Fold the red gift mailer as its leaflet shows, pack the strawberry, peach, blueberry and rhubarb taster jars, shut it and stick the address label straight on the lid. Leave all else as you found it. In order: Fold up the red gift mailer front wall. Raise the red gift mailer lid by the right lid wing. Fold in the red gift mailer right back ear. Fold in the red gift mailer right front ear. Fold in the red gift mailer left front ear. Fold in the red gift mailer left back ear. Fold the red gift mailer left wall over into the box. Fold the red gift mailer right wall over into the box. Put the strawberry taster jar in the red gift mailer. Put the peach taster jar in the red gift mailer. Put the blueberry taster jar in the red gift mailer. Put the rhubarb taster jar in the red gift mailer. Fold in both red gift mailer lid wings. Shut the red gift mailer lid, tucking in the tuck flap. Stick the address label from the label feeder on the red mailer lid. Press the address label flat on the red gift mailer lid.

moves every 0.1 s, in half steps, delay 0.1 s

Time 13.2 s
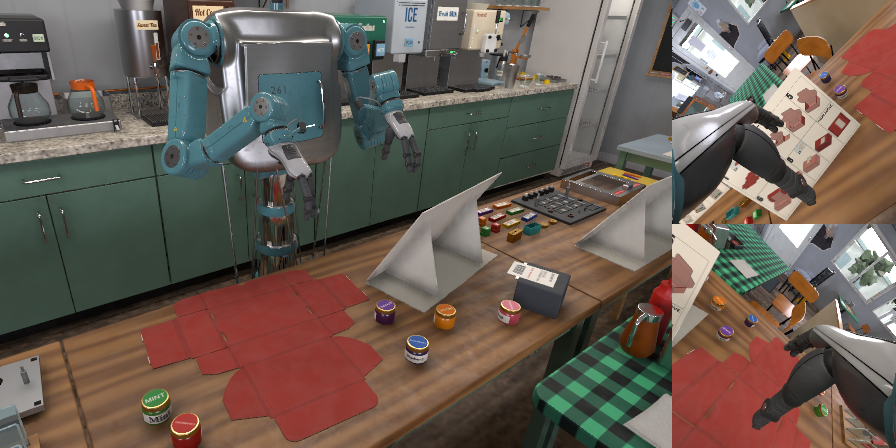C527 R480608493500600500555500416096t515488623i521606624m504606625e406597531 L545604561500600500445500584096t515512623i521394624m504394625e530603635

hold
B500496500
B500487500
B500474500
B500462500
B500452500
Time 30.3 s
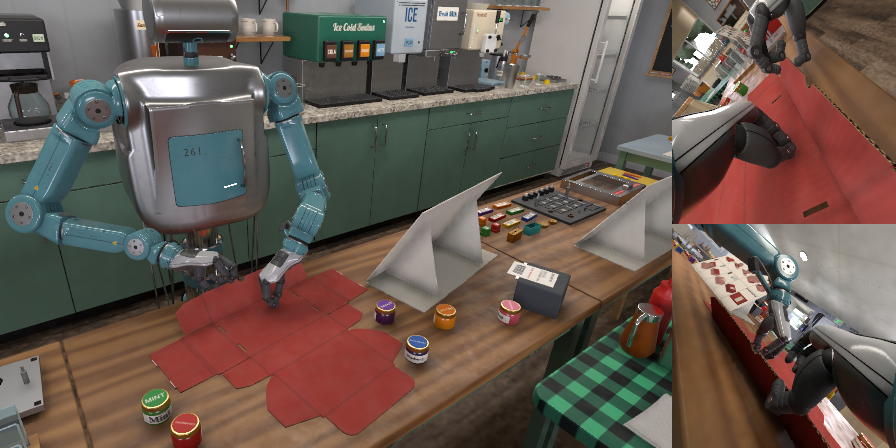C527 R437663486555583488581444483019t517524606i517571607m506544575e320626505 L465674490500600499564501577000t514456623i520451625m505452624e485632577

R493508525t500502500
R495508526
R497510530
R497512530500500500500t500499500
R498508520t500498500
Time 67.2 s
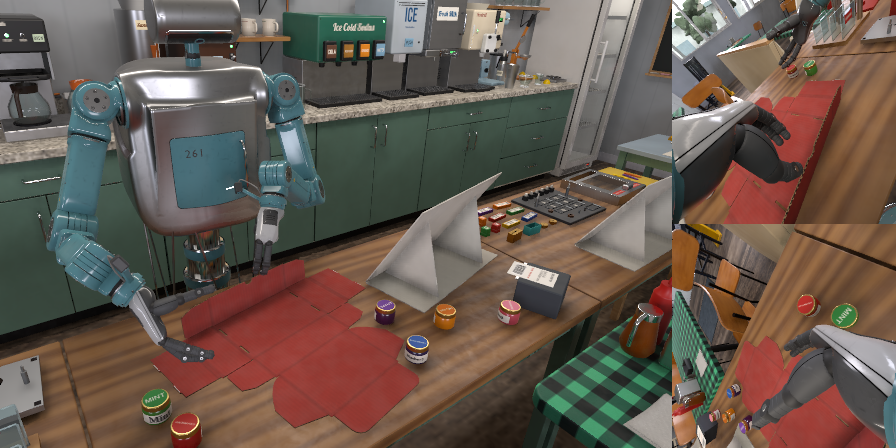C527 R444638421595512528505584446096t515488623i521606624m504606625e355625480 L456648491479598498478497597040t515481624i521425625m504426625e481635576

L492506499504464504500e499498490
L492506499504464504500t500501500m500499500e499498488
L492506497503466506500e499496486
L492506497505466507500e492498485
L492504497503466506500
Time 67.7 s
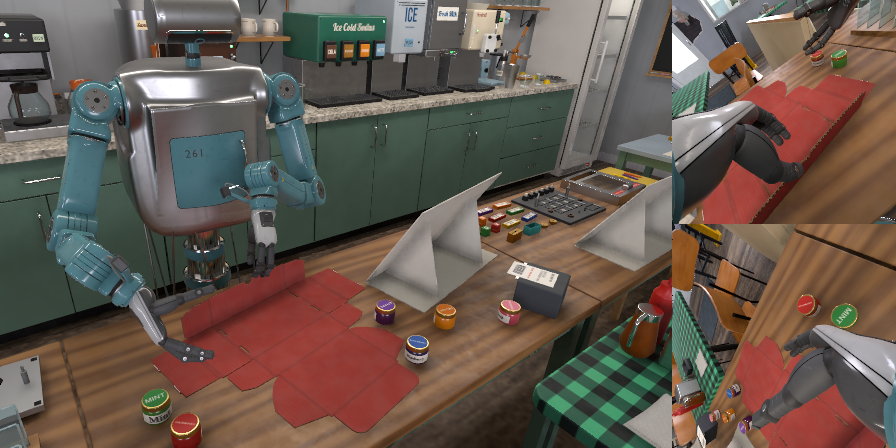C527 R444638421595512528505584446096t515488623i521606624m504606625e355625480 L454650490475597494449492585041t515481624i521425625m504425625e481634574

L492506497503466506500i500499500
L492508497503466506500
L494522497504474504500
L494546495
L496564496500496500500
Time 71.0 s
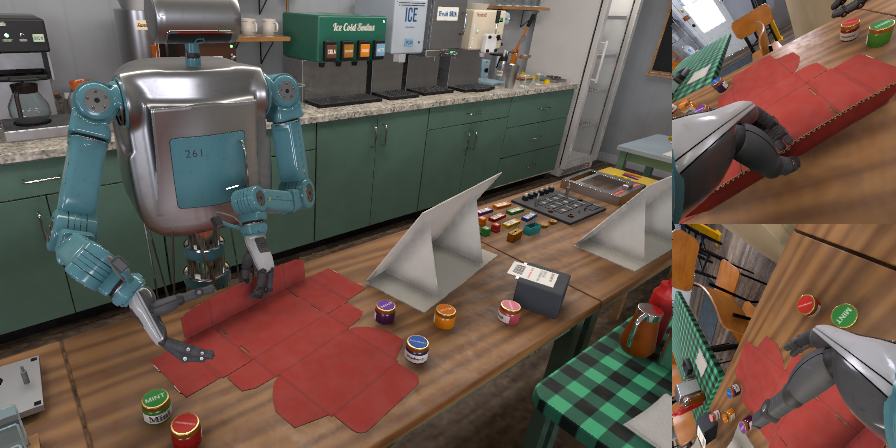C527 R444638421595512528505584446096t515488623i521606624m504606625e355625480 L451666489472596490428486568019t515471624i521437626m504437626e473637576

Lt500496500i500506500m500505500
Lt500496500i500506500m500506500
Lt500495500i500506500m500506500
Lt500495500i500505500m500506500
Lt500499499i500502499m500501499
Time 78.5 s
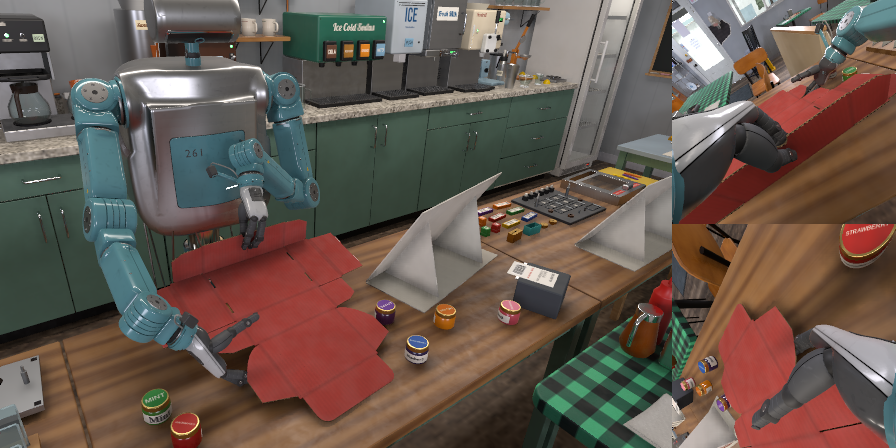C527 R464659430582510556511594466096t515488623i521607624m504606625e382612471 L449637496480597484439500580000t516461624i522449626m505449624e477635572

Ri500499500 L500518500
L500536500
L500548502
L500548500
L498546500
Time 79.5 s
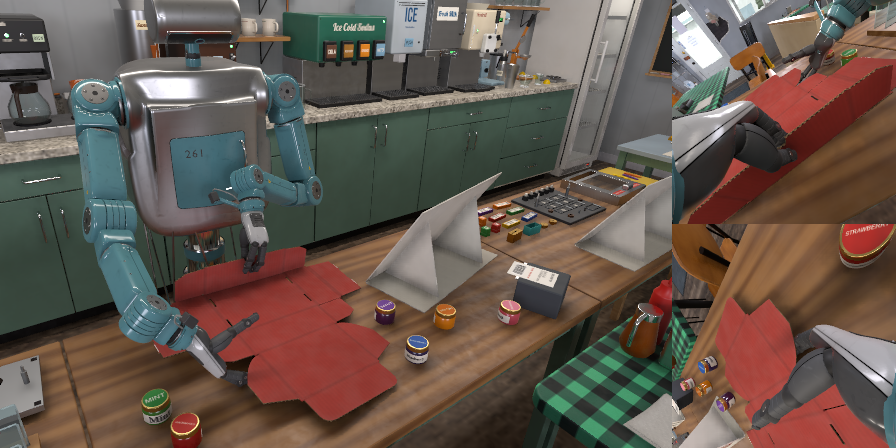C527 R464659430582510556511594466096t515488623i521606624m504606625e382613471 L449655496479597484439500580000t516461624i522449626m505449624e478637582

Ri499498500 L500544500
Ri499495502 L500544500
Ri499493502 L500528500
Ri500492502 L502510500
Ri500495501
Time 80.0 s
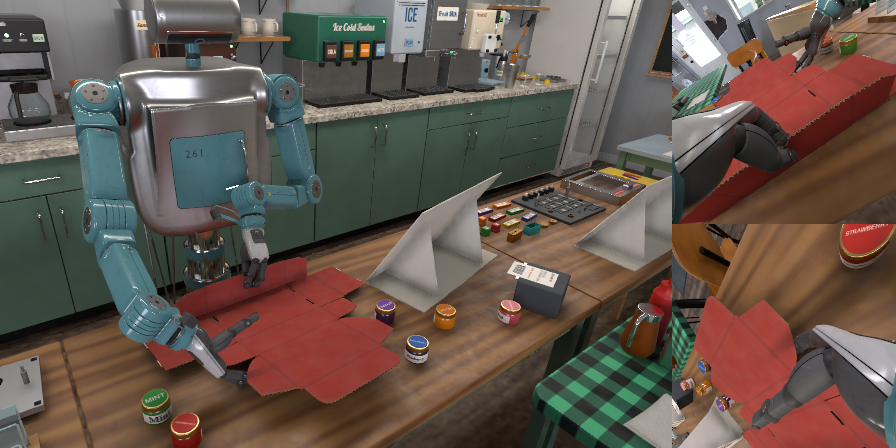C527 R464659430582510556511594467096t515488623i520602625m504606625e382613471 L448666496480597484440500580000t516461624i522450625m505449624e478637586

hold
Ri500498501
Lt500486495i498510496m500505498
Ri500498501 Lt501500500i500501500m500501500
Ri500497500 Lt500501500i500499500m500499500
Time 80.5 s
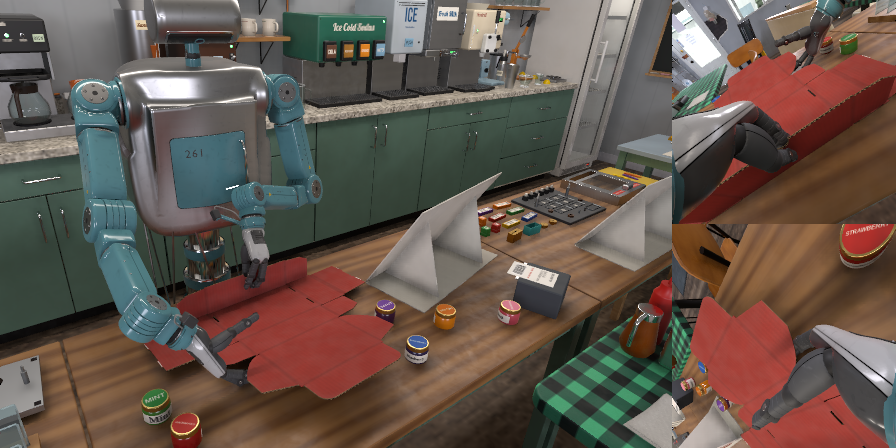C527 R464659430582510556511594466096t515488623i520597626m504606625e382613471 L449666496480597484440500580000t516462624i522449625m505449624e478637586

Ri501499500 Lt500501500i500498500m500498500
Lt500500499i500496500m500497499
Ri500499501 Lt500501500m500497500
Lt500508500i500488501m500490501
Ri500500499 Lt499516500i500485500m500487501
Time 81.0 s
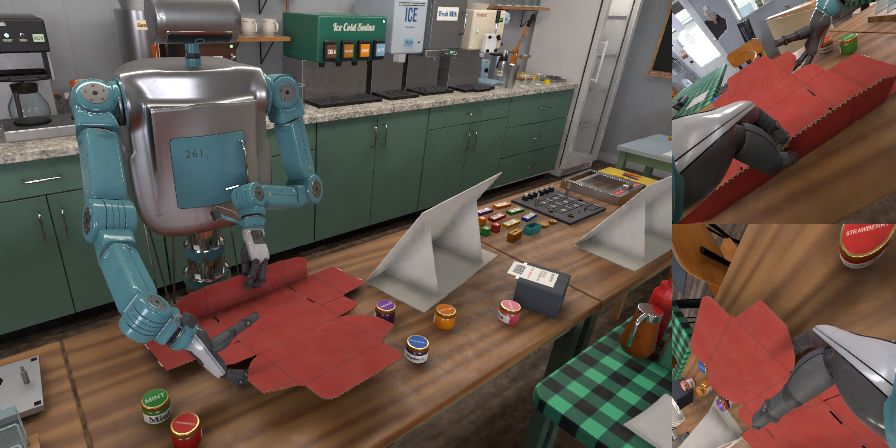C527 R464659430582510556511594466096t515488623i521596627m504606625e382613471 L449666496480597484440500580004t516465624i522446626m505446624e478637586

Ri500502499 Lt499516499i499485499m499487500
Ri500504498 Lt499508500m499490500
Ri500501500 Lt500500501
Ri500499501 Li500499500
Ri500497501 Lt500498500
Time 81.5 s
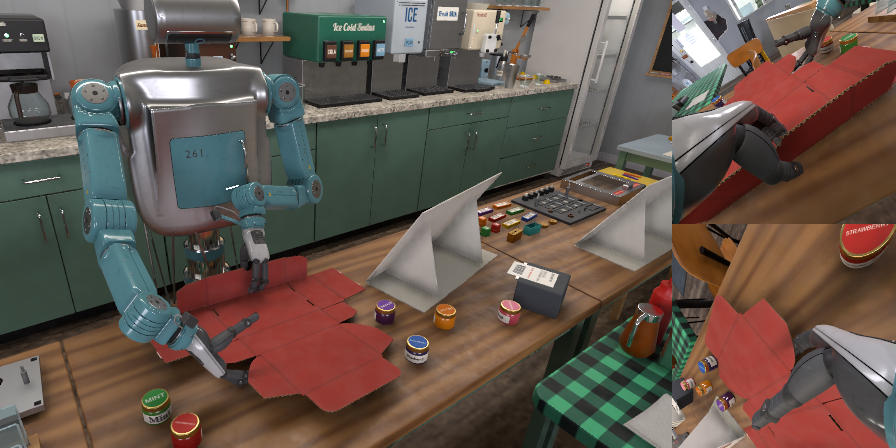C527 R464659430582510556511594467096t515488623i521598626m504606625e382613471 L449666496480597484440500580036t515480624i521428625m504429625e478637586

Ri500499500
Ri500501499
Ri500501500
Ri500499501
L500496500
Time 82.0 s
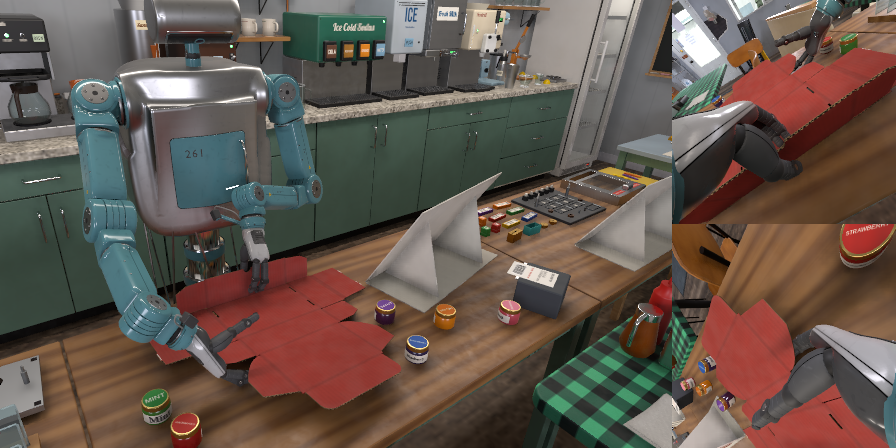C527 R464659430582510556511594467096t515488623i521598626m504606625e382613471 L449666496480597484440500580034t515478624i521428625m504429625e478637586

Ri500500499 L506468503e509496491
Ri500501499 L514438503t500498500i500502500m500502500
Ri500503499 L518438500502508498500t500496500m500501500
Ri500500501 L515456493503518494500t500498500m500501500
L516476486505528492500
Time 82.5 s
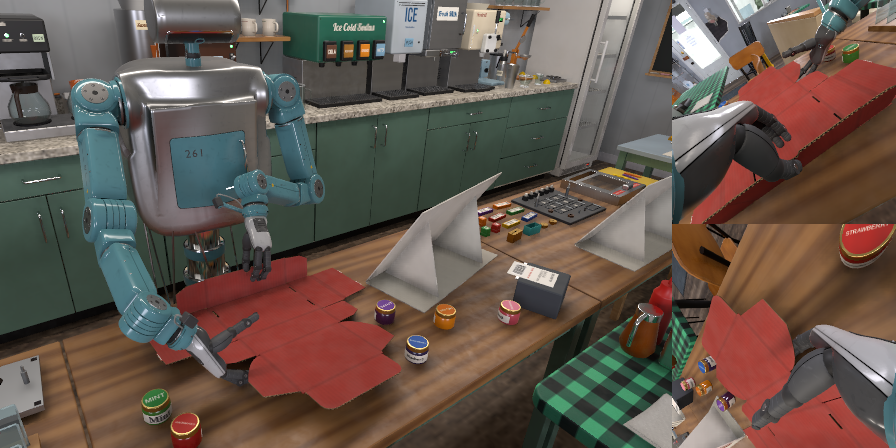C527 R464659430582510556511594467096t515488623i521599626m504606625e382613471 L451656496479597485441500581031t515477624i521430625m504430625e480636584

Ri500499500 L516486484505532490500t500492498i500505499m500503499
Ri500501499 L516490484505534490500t500498500i500501500m500502500
Ri500503498 L514492483505534490500t500497500i500503500m500504500
L514498481503534492500t500499501i500503501m500503501
L514504481503534492500t500497500i500506500m500504500e540476482
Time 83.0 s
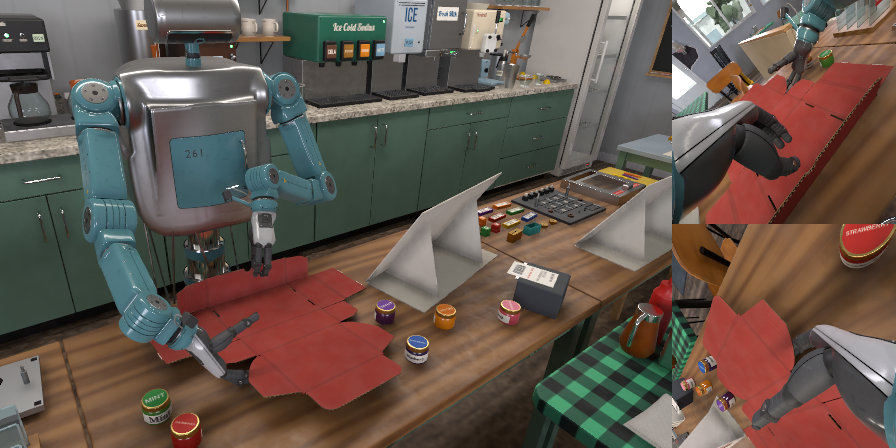C527 R464659430582510556511594466096t515488623i521600625m504606625e382613471 L455652493485599494466501594024t515472624i521433625m504432625e490632577

Ri500499500 L516510482501534490500t500497500m500505500
Ri500497501 L516516480501534490500t500496500i500505500m500505500
Ri500496502 L516520480501534492500i500504500m500505500
Ri500495502 L514522481499534492500t500497500i500504500m500505500
Ri500495501 L514520479499534492500t500496500i500504500m500505500
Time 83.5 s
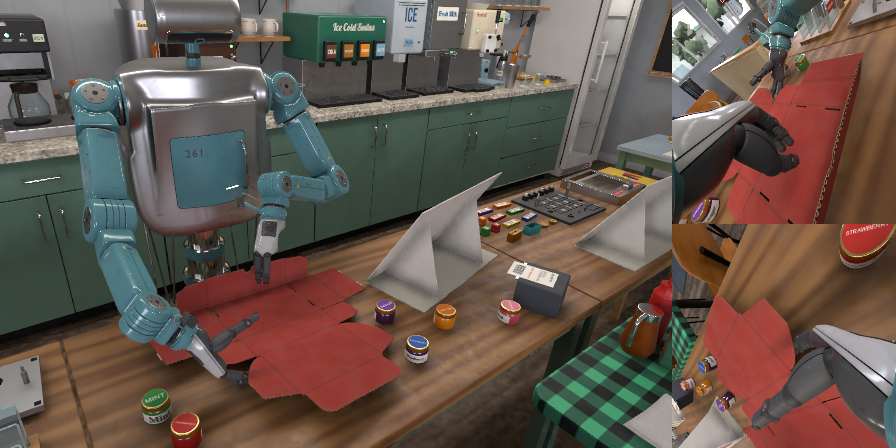C527 R464659430582510556511594467096t515488623i521599625m504606625e382613471 L459655488492600499496501600012t515468624i521440625m504440625e498626573

Ri500496501 L514520479499534492500t500496500i500505500m500505500
Ri500497501 L512526481501534492500t500496500i500505500m500505500
Ri500497501 L510536485501536494500t500496500i500505500m500505500
Ri501500500 L509550487500536498500t500496500i500504500
Ri501502499 L509560491498532500500t499496500
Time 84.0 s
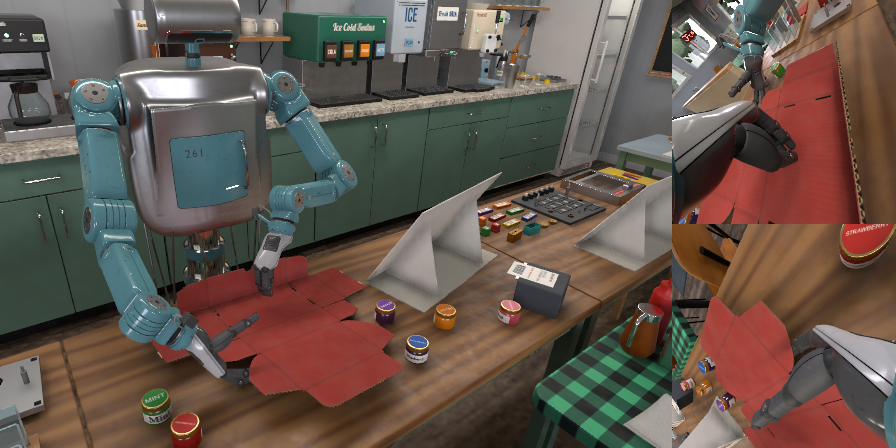C527 R464659430582510556511594466096t515488623i520594627m504606625e382613471 L462662483499600500528500596000t516462624i521447626m504447625e503621570

Ri501504499 L507540495498520500500t499496500
Ri500502499 L500516500t500493498i499506498m500503499
Ri500500501 Lt502483493i498513495m500506497
Lt503475488i498518491m501509495
Ri500500499 Lt504475488i498518491
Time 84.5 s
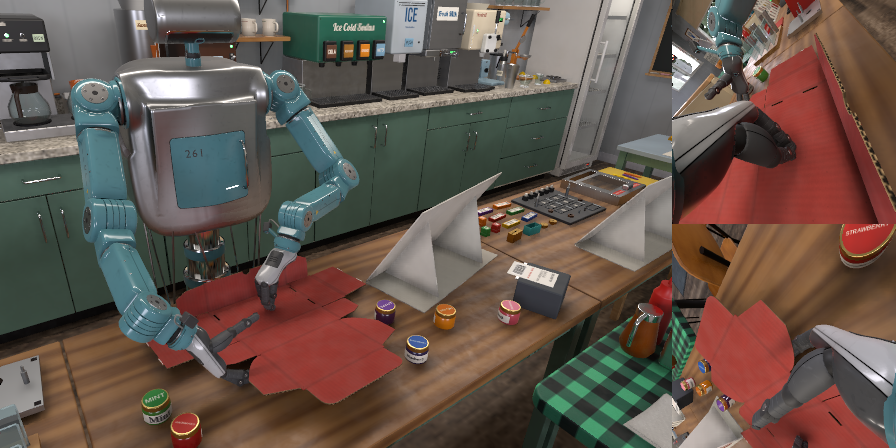C527 R464659430582510556511594467096t515488623i521597626m504606625e382613471 L464670482500600500542500591000t514458624i521449626m504451625e504621569

Ri500501499 Lt505474487i499519490m501508496
Ri500504498 L500504500
Ri500508497 L500510500
Ri500510497 L500518500
Ri500510496 L500522500
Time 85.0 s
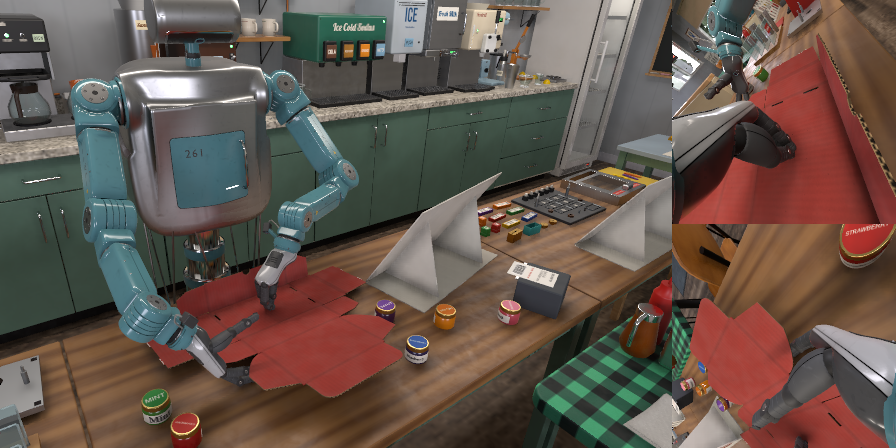C527 R464659430582510556511594467096t515488623i521597627m504606625e382613471 L464671482500600500542500591000t514456623i521450625m506452624e504621569

Ri500508497 L500522502
Ri501507497 L498522502
L498520502
hold
hold
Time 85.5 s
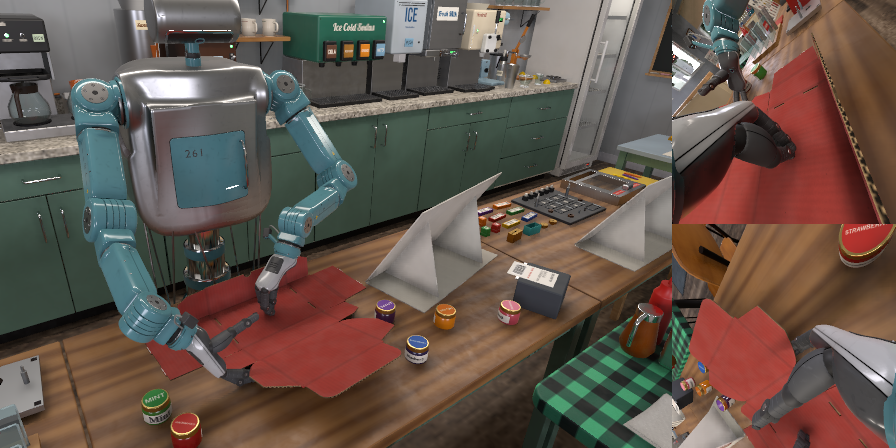C527 R464659430582510556511594467096t515488623i520606624m504606625e382613471 L464674481500600499542501591000t514456623i521451625m506452624e503622569

R500502504495498487500
R497504510490496477500
R495502514489494471500
R494500515489492471500i501502499
R492498517489492469500
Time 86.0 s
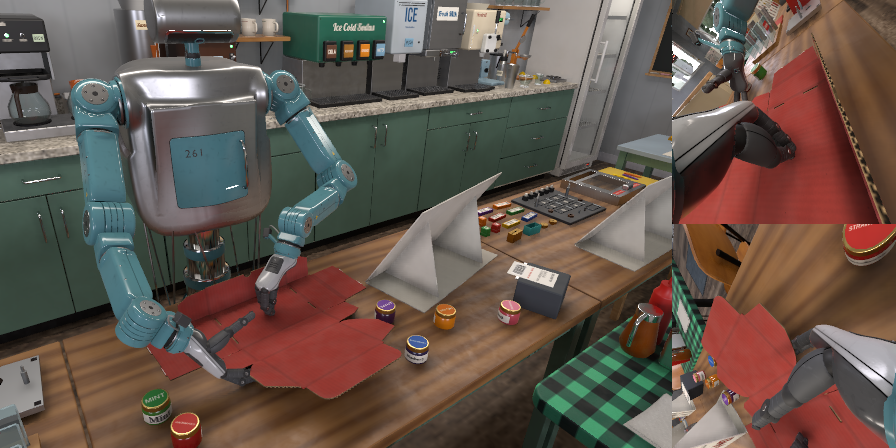C527 R463659432582503557524589462096t515488623i521607624m504606625e380616473 L464674481500600499542501591000t514456623i521451625m506452624e503622569

R492496517489492469500
R492496517489492471500i500501500
R492494517489490471500
R492492517487488472500i500499500
R490490517482486476500i500496502
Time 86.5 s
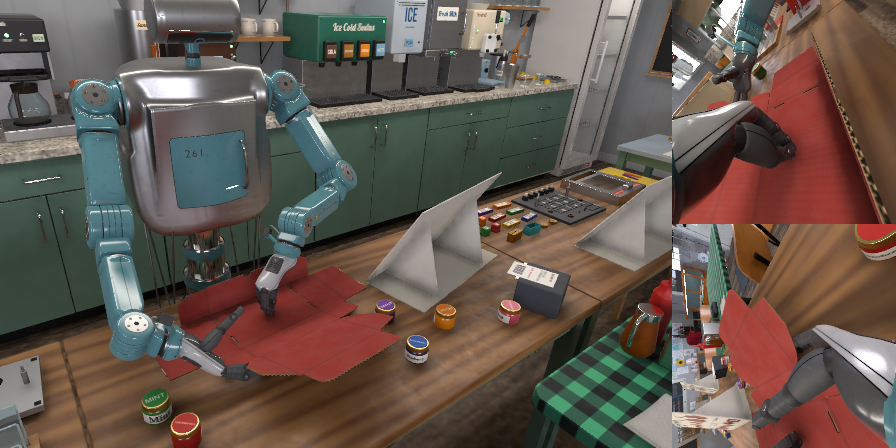C527 R460658435577489563548575455096t515488623i522611622m504607625e379618475 L464674481500600499542501591000t514456623i521451625m506452624e503622569

R488486519480486478500i499494502
R488484519480484478500i499493503
R486484521478484482500i500493503m500498501
R482482522475484485500i500492503
R477482524475482487500m500499500
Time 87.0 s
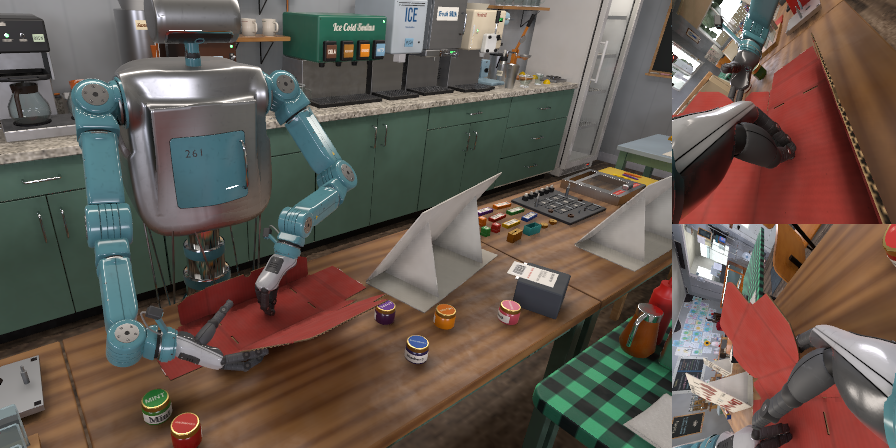C527 R457655439567488573566556450096t515488623i521609623m504607625e379618475 L464674481499600499542501591000t514456623i521451625m506452624e503622569

R480482522477484490500i500493502
R488488515485488492500m500501500
R495496508494494497500m500501500
hold
hold
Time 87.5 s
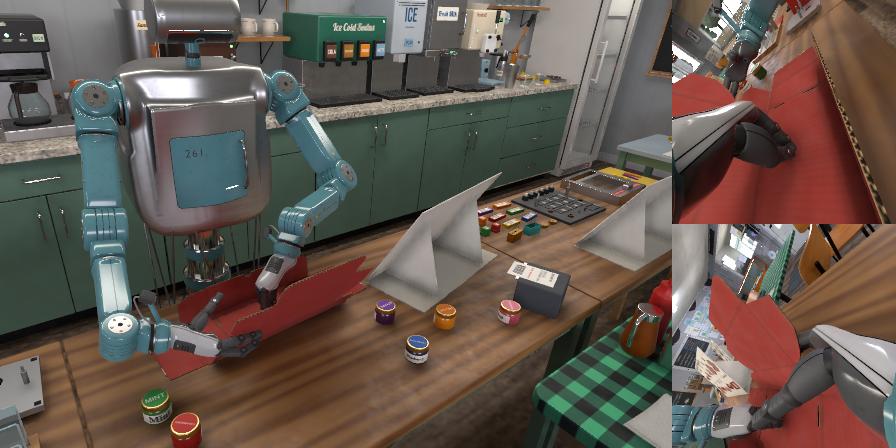C527 R453651443559496581574542448096t515488623i521605624m504606625e375621477 L464674481499600499542501591000t514456623i521451625m506452625e503622569

R491494511492498501500
R482488520482496502500
R475484528478496502500i500495501
R475484528478496500500i499494501
R475488528480498500500i499493502
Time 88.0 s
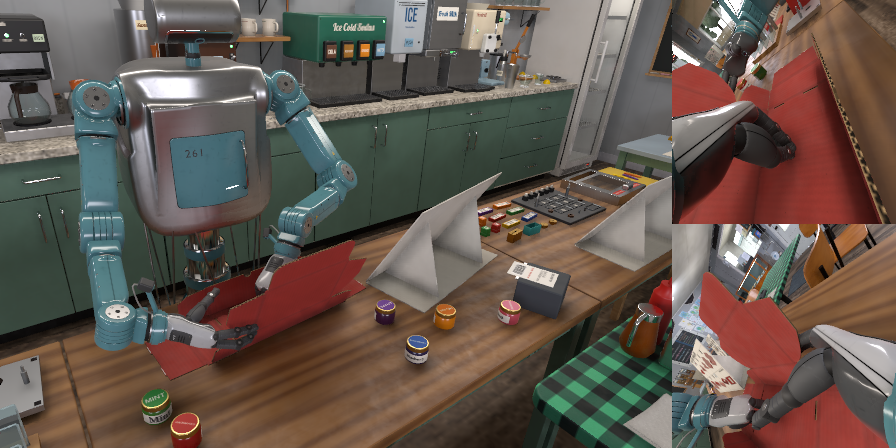C527 R449650447557505582575538445096t515488623i522604624m504607625e369626482 L464674481499600499542501591000t514456623i521451625m506452625e503622569

R475492528482502500500i499491503
R473494527482504498500i499490503
R475496526484504498500i500492502
R484498516490502499500
Ri500497500
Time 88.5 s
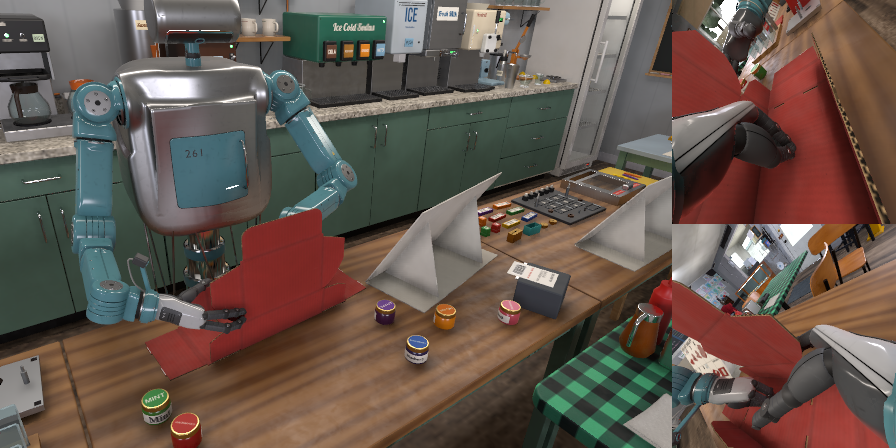C527 R443648454559519578574527438096t515488623i520598627m504606625e359632492 L463674481499600499542501591000t514456623i521451625m506452625e503622569

Ri500498500
Ri500499500
hold
R507502491504498500500
R520506478514496501500i500497501
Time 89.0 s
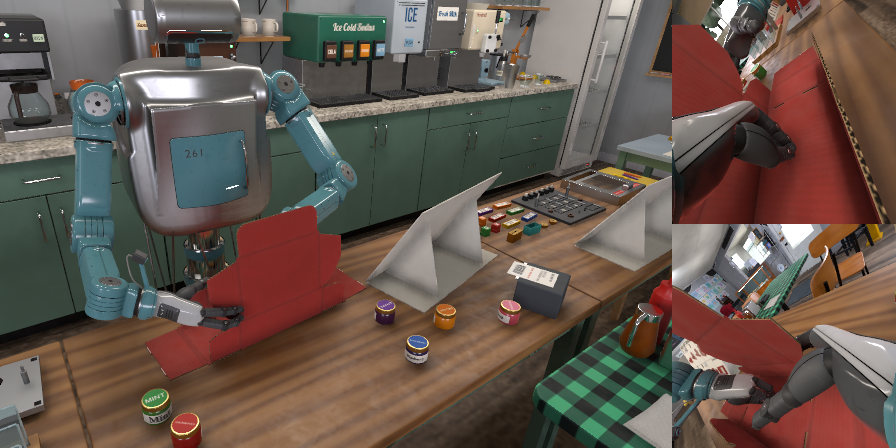C527 R443648455559520578574526438096t515488623i521598626m504606625e358633493 L463674481499600499542501591000t514456623i521451625m506452625e503622569

R530508467522496500500
R530512465524496501500
R530516467526500501500i499499500
R529518469526502499500
R527520471526504499500i500501499
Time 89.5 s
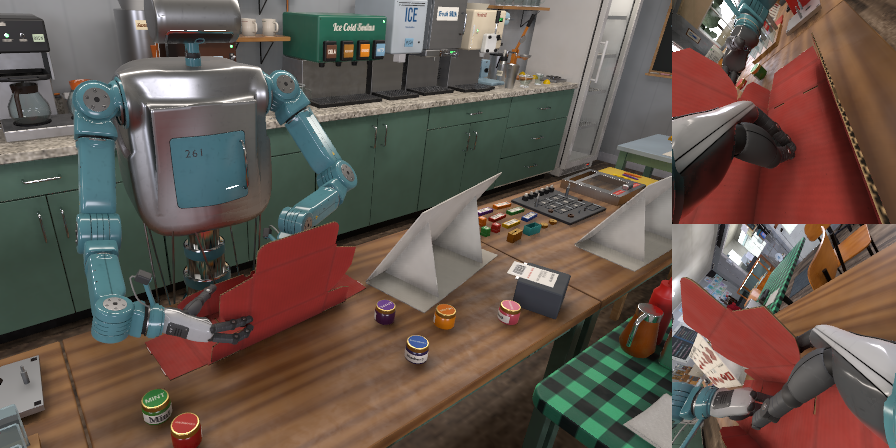C527 R449649447557506582575537445096t515488623i521596627m504607625e368627483 L463674481499600499542501591000t514456623i521451625m506452625e503622569

R525520472526506501500
R518518480520506502500i500499500
Ri500498501
R502504498502502502500i500501500
Ri500504500
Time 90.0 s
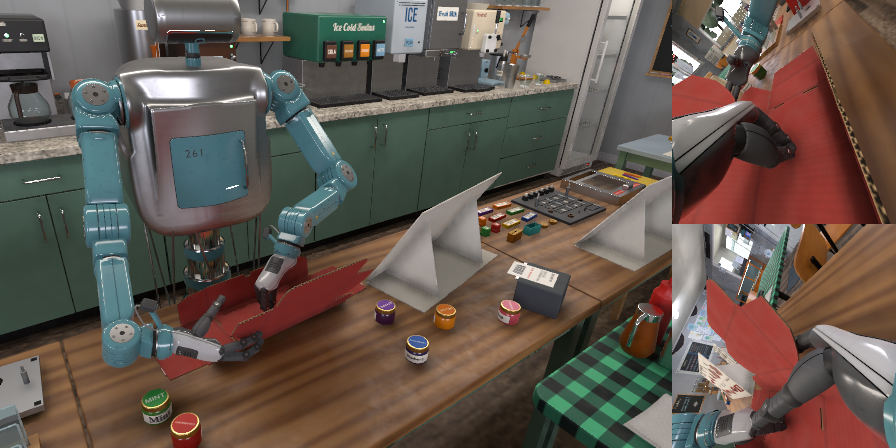C527 R454653442560490580574546450096t515488623i521597626m504607625e378617474 L463674481499600499542501591000t514456623i521451625m506452625e503622569

Ri500508498
hold
Ri500504499
hold
L504506504502498500500t504475487i498518491
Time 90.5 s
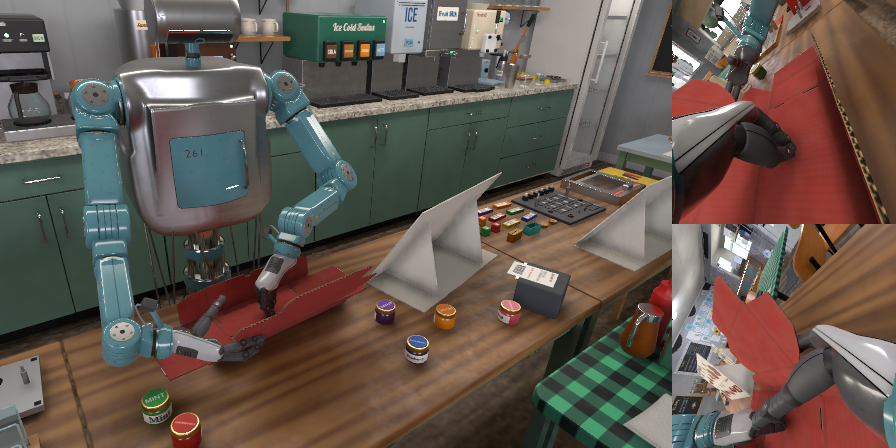C527 R454653442560491579573546450096t515488623i521605624m504607625e378618475 L463674481499600499542501591000t514456623i521451625m506452625e503622569

L512480505502490500500t503484493i499511495m499503497
L525456513502482500500t501498499i500500499m499497500
R500500500 L541448526500474504500t501511501i500492500m500487502
L552462542501468506500t501506501i500495500m499494501
L557472550501466508500t501510501i500491500m499491500
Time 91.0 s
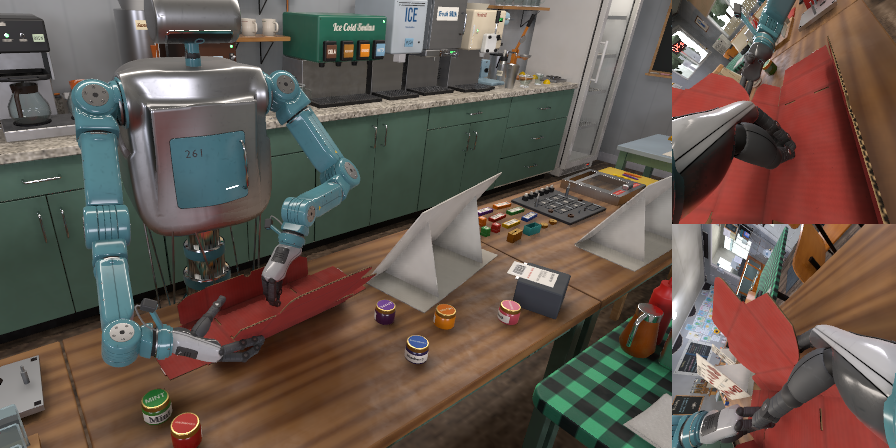C527 R454653442560491579573546450096t515488623i521606624m504607625e378618475 L468667484498600500531501595000t515458623i521447625m505447625e506621573

L557472550501466508500t500504500i500496500m499497499
L555472550501466506500t500508500i500492500m500492500
L553476548501466506500t500504500i500497500m500497500e522482557
L548490545501466506500t500508500i500493500m500493500
L544504543499466506500t500504500i500497500m500497500
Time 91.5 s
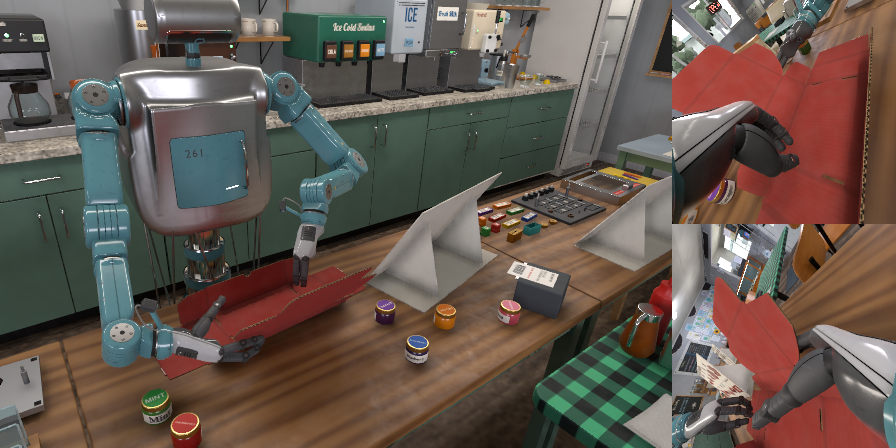C527 R454653442560491579573546450096t515488623i521606624m504607625e378618474 L483660497492600499501501600017t515469624i521437625m504436625e512618590

L542510541497466506500t500508500i500492500m500492500
L542508541497466506500t500503500i500497500m500497500
L542510541497466506500t500507500i500492500m500493500
L542512543497466506500t500503500i500497500m500497500
L540514542497466506500t500508500i500492500m500492500
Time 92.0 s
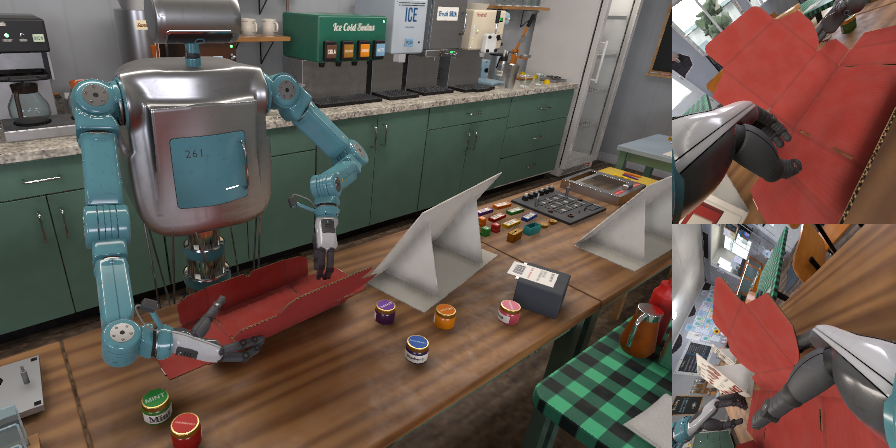C527 R454653442560491579573546450096t515488623i521606624m504607625e378618475 L494661508487599494470502595033t515477624i521429625m504429625e513616604

L540522542498466504500t500504500i500497500m500497500
L534544538496468504500t500508500i500493500m500493500
L525554529494474503500t500511500i500490500m500490500
L512536515496484504500t500515500i500485500m500485500
Lt500517500i500483500m500483500
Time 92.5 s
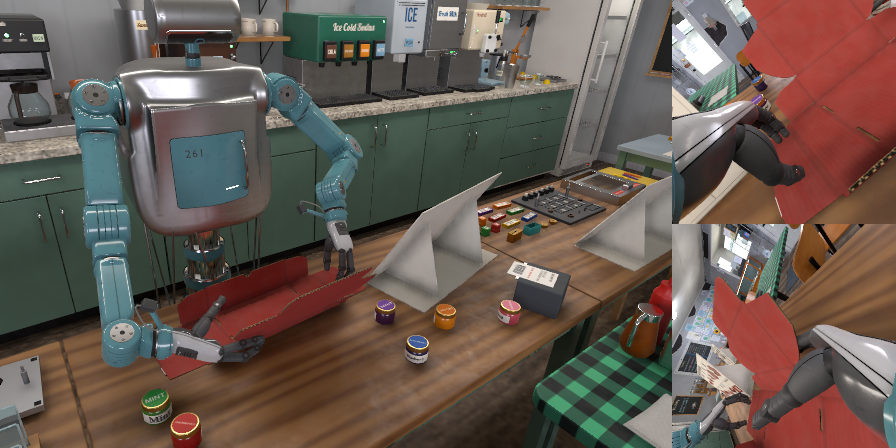C527 R454653442560491579573546450096t515488623i521606624m504607625e378618474 L503669517485598486444503583054t515488624i521419625m504418625e508615616

Lt501514500i500483499m500483500
L500502500t500514499i500487499m500486500
Lt500509499
hold
L500504500
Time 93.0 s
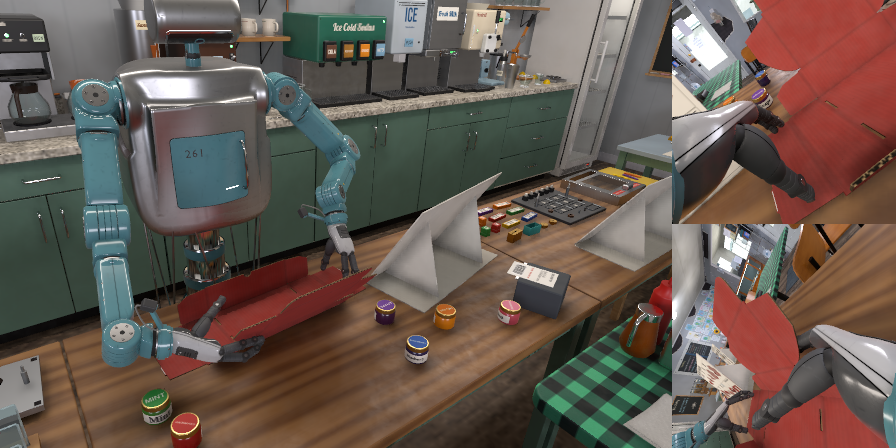C527 R454653442560491579573546450096t515488623i521606624m504607625e378618475 L503671518485598485442503581096t515511623i522394624m504395625e507616617

L500510498
L500510498
hold
hold
hold
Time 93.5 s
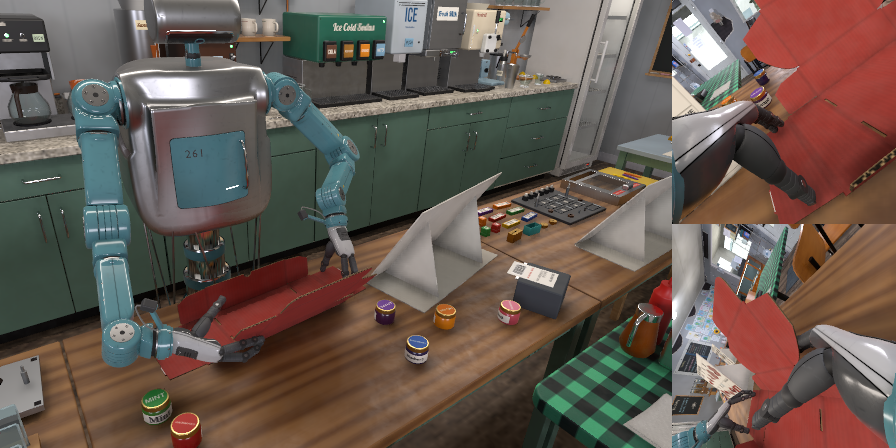C527 R454653442560491579573546450096t515488623i521606624m504607625e378618475 L504673517485598485442503581096t515512623i522394624m504394625e507617617

L500506500
L500512500
L500516500
L500514500
L500514502
hold
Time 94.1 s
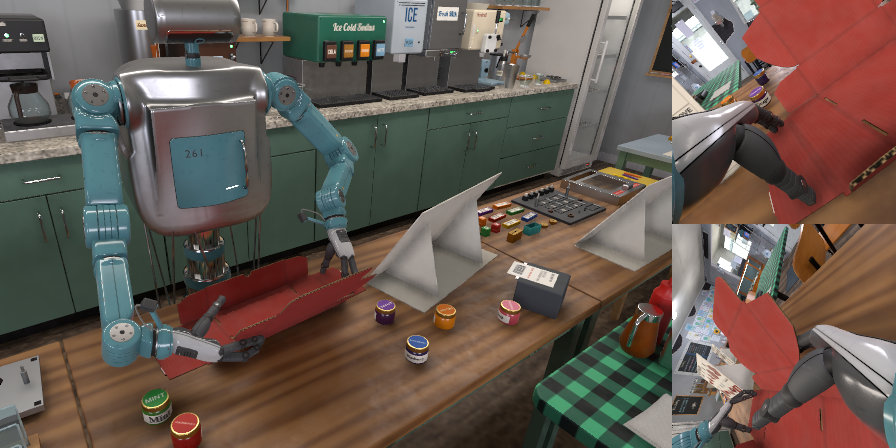C527 R454653442560491579573546450096t515488623i521606624m504607625e378618475 L504674517485598484442505581096t515512623i522394624m504394625e506617617

Ri501500500
hold
hold
Lm500499501
hold
hold
Lm500498501
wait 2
Lt500499500
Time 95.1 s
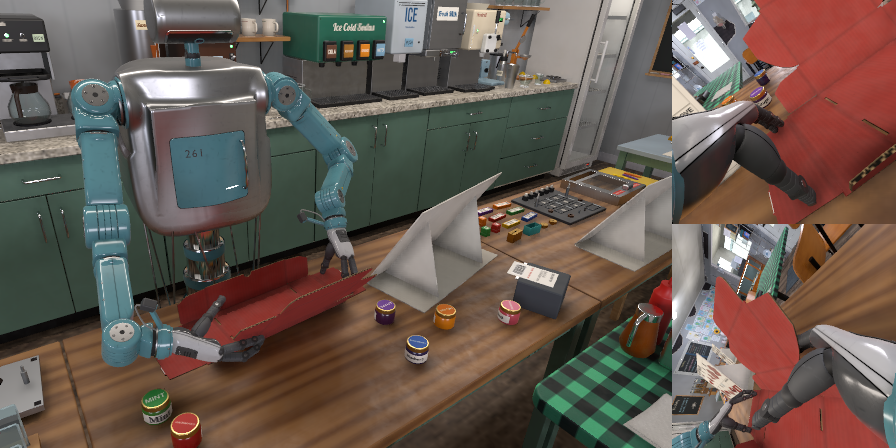C527 R454653442560491579573546450096t515488623i522606624m504607625e378618475 L504674517486598483442506581096t515513623i522394624m504394625e505618617

hold
hold
Lm500497500
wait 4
Lt500498500
hold
Lt500497500
Lt500496501
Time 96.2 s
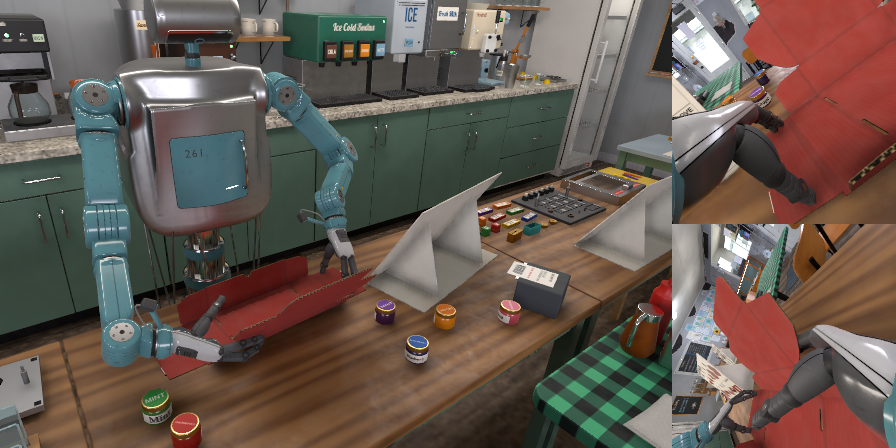C527 R454653442560491579573546450096t515488623i522606624m504607625e378618475 L504674517486598484442505581096t515512622i522394624m504394625e505617617

Lt500495501
hold
Lt500495501
L500514500t500495501
L500518500500500500500
hold
L500520502
hold
Lm499501500
Ri499500500
Lt501495501
R500498502498500500500 Lm500502501
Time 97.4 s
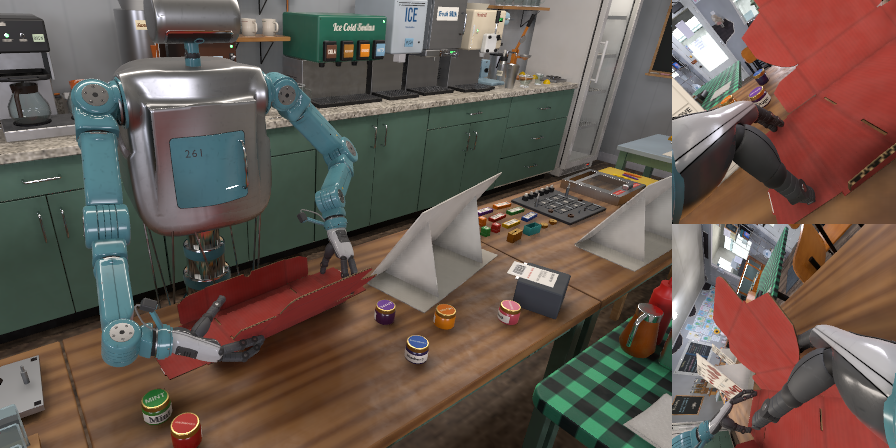C527 R454653442560491579573546450096t515488623i521606624m504607625e378618474 L503674517485598484442504581096t515511622i522394624m504391625e506617617

R489492511486496501500
R478484522476494499500 Lm500503501
R473480531470494501500i501499500
R470480535470496501500 Lm499504501
R470484535472498501500
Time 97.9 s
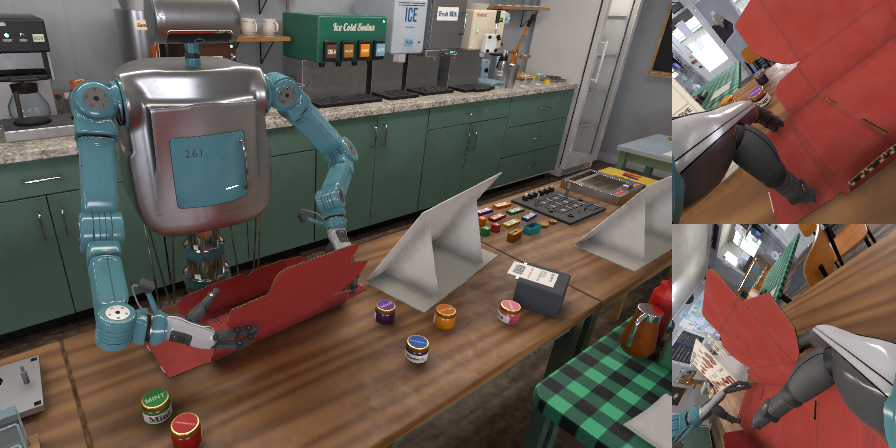C527 R449650447557506582575538445096t515488623i521606624m504607625e370625482 L504674517485598484442505581096t515512622i522394624m504392625e506617617

R468488535474502499500e441530544 L500518502500500500500m499504502
R470492537476508498500 Lm499505502
R472496541476512498500m500499500
R471500543476516498500
R473502545478520498500m500498500 Lm498506501
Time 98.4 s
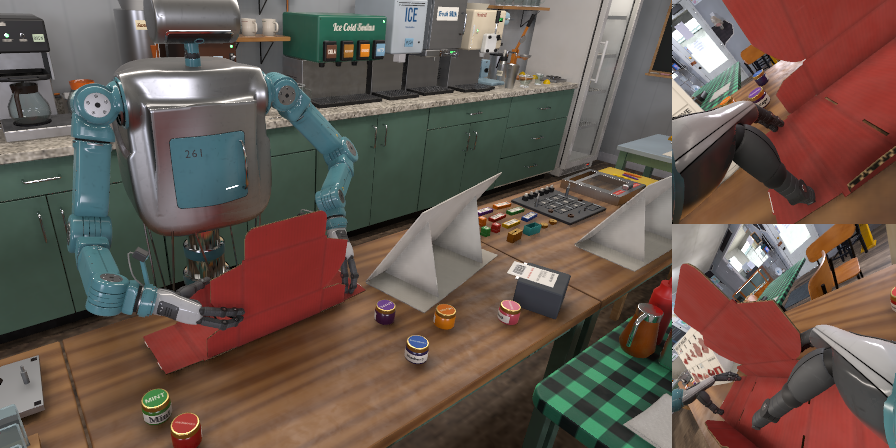C527 R441648457562524574571523433096t515488623i522606624m504608625e356634495 L503674517485598484443505582096t515512622i522394624m505392625e506617617

R475502546482526498500
R478502540488526499500m500497501
R488500523494516499500i499498500 Lm497506501
R497500508i499496501m500496501
Ri499495502 Lt502495502m496505501
